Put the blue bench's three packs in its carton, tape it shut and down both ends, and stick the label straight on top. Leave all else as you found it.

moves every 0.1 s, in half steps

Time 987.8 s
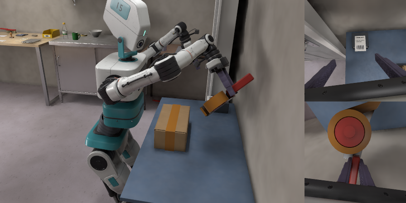C525 R593610512544578456558513580022e516571485 L578619657546588496491500400128e507604706

R479534452524524513500e492520464
R478534455523526511500e490520465
R478534455523526511500
R477534456524526513500
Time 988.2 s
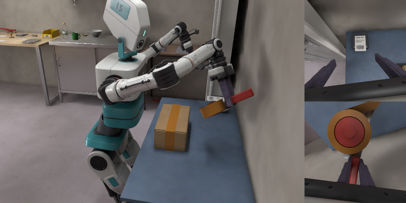C525 R589618502530588464572504569022e514576477 L578619657546588496491500400128e507604706

R477534458524526513500
R477534458523524511500
R480536459523524511500
R485538460525526510500
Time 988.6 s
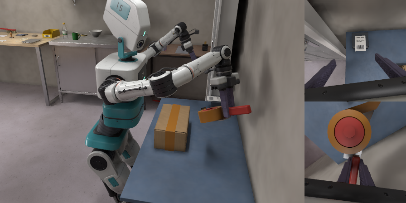C525 R584626492516596476584499554022e511581470 L578619657546588496491500400128e507604706

R493540461525526510500
R497542461522526509500
R500544462522526509500
R504544463524526508500
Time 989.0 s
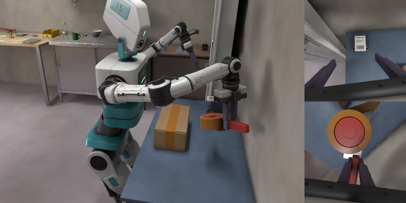C525 R583636483507599491593497536022e510588465 L578619657546588496491500400128e507604706

R506544462524526508500
R507546463524526508500
R506552466524524508500
R506560466521524508500
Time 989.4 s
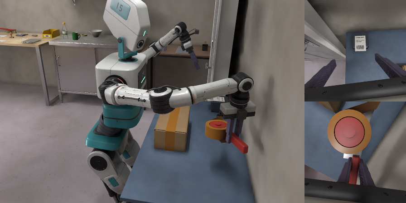C525 R585647475500600509599498516022e511595464 L578619657546588496491500400128e507604706

R504572476516518506500
R503582488510510502500
R502586495
R499584498503500501500
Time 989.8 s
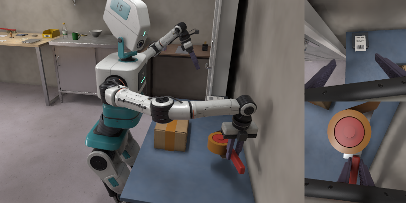C525 R586665471499599516600500506022e511604463 L578619657546588496491500400128e507604706

R498582501
R498580501
R498566501
R498548501
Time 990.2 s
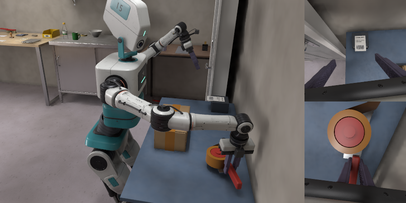C525 R586683471499599517600500507022e511612463 L578619657546588496491500400128e507604706

R501530502
R500520500
R498510501
hold
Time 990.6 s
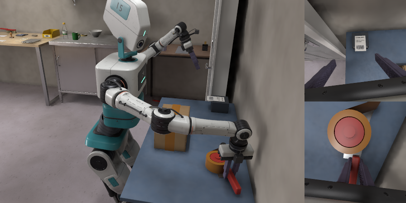C525 R586688471499599517600500507022e512615464 L578619657546588496491500400128e507604706

hold
R498502501502502499535
hold
hold
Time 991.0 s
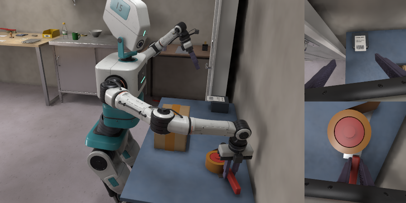C525 R586688471500599517600499506022e511615463 L578619657546588496491500400128e507604706

hold
hold
hold
R500500500500500500500
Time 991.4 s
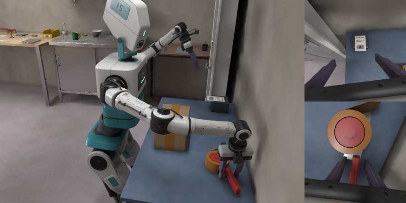C525 R585689471499598517600500506057e511615463 L578619657546588496491500400128e507604706

hold
R500488500
R501466497
R501444497
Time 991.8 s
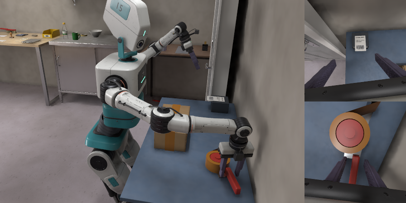C525 R586684471499599517600500506057e511613463 L578619657546588496491500400128e507604706

R499428498
R502418499
R502414499
R500410500
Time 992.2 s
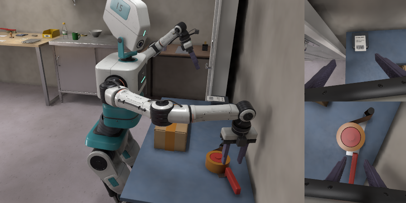C525 R586666471500599517600499506057e511606463 L578619657546588496491500400128e507604706

R498408501
R498418501
R500438500
R500462500
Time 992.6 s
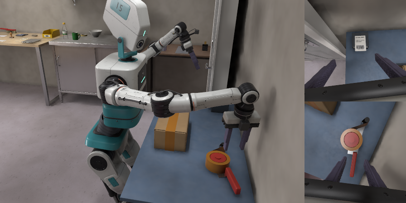C525 R586650471500598517600499506057e512598465 L578619657546588496491500400128e507604706

hold
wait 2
R500500500
hold
hold
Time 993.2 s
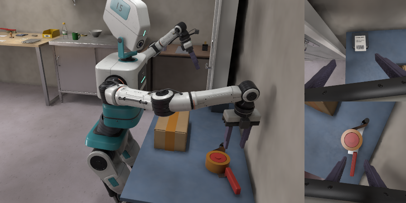C525 R585649471499599517600500506057e512597465 L578619657546588496491500400128e507604706

hold
B497500500
B489500499
B477500499
B465500499
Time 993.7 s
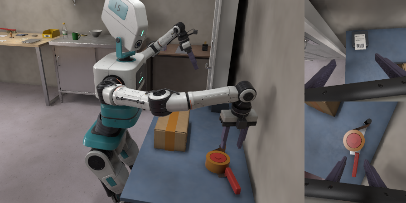C525 R581649471499598517600500506057e508597466 L574619658546589496491500400128e503604707

B454500499
B446500498
B441500497
B438500497
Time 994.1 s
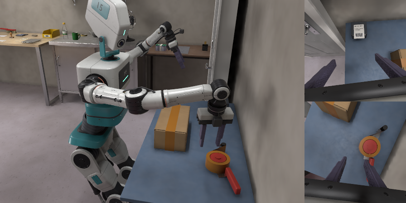C525 R558649475499598517600500505057e485597470 L551619661546589495490500400128e481604711

B437500498
B438500498
B441500498
R500500500 B447501498
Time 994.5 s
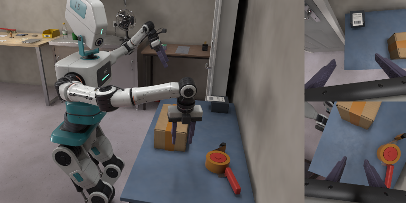C525 R530649479500599517600500505057e457597474 L525618666546588495489500401128e455604716

B455501498
B465500498
B476499499
B488500500
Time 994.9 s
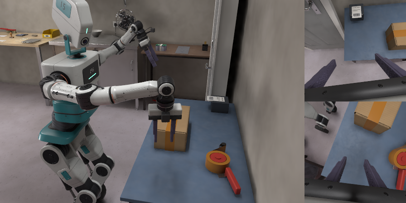C525 R513648482500599517600499504057e440597477 L509618668547588495489500401128e440604719

hold
hold
hold
hold
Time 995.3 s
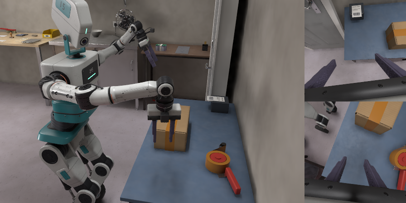C525 R513649482500599517600500504057e440597478 L509619668546588495489500401128e439604719

hold
hold
hold
L516506497505508497460
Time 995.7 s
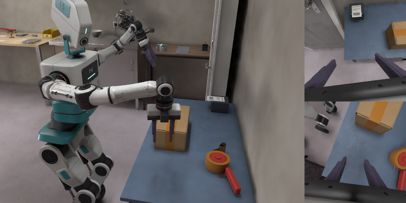C525 R513649482500599517600500504057e440597478 L509619668547588495488500401128e439604719

L534512493511516495460
L548520490514522493460
L558522488518526491500
L564522485520528490460
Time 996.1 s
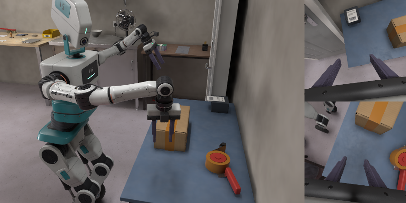C525 R513649482500599517600500504057e440597478 L520623666550586497471513405088e444605717

L564524485520528490463
L565524487519528489500
L565522487519528489500
L564522485519530489500
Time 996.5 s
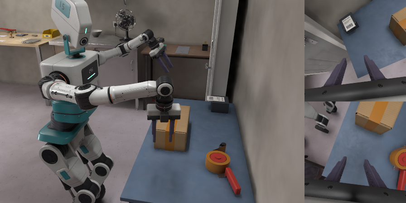C525 R513649482500599517600500504057e440597478 L534628663556583498453529417057e450607713

L566522484519530489500
L564524485522528490500
L564524485522528490500
L564522485519528489500
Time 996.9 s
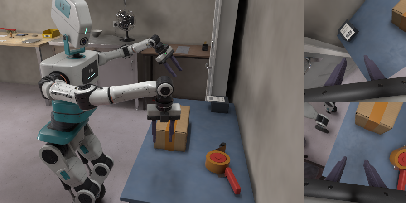C525 R513649482500599517600500504057e440597478 L549634659561579498439545435057e456609709

L564522485519528489500
L564522485519530489500e522506481
L564522485519530489500e522500481
L564522485519528489500
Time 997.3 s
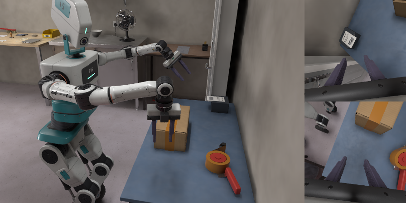C525 R513649482500599517600500504057e440597478 L563639656566575495431558457057e461610704

L563522483519528489500
L563522483520528490500
L563522483520528490500
L563524483519530489500
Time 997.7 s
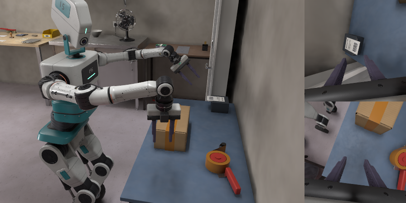C525 R513649482500599517600500504057e440597478 L577644652569571491428568483057e467612698

L562526486519530489500
L559534485519528489500
L555542485517526490500
L541544489514522493500
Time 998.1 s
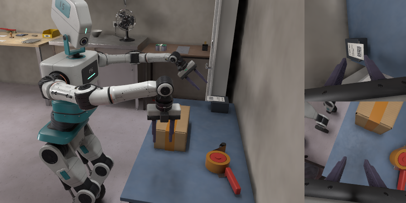C525 R513649482500599517600500504057e440597478 L589652649572568486432573508057e472615690

L526538494511516495500
L513520496505508496500
L504506498501502497500
hold
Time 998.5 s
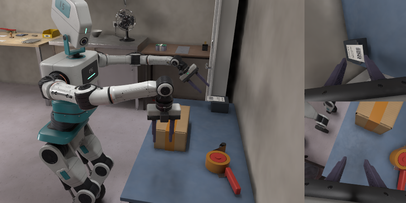C525 R513649482500599517600500504057e440597478 L592656648573567484435574514057e474617688

hold
L513516498
L524534495
L530544492
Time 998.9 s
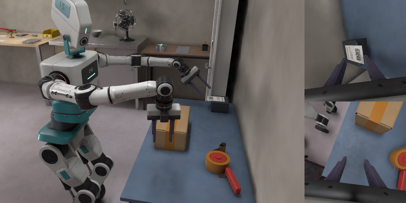C525 R513649482500599517600500504057e440597478 L595661647573567484434574514057e475618685

L531540494
L527532496
L522524496
L522520494
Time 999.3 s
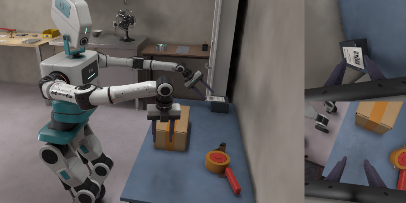C525 R513649482500599517600500504057e440597478 L601668646572567484434574514057e479621676

L518516496
L510508497
L503502501
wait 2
L500500500500500500460
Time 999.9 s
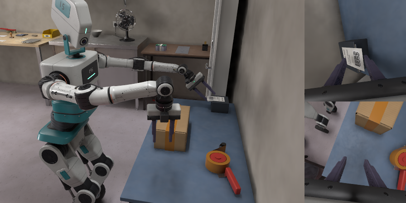C525 R513649482500599517600500504057e440597478 L602669646573567484435574514057e480621672

L500500500500500500460
L500500500500500500460
L500500500500500500460
L508494498499500498472
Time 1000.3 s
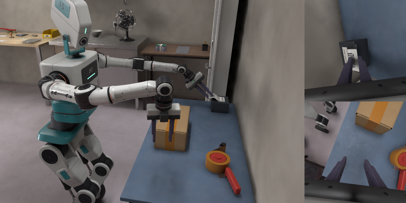C525 R512648482500599517600500504057e440597478 L602669646573567484435574514018e480621672

hold
hold
hold
L496508502
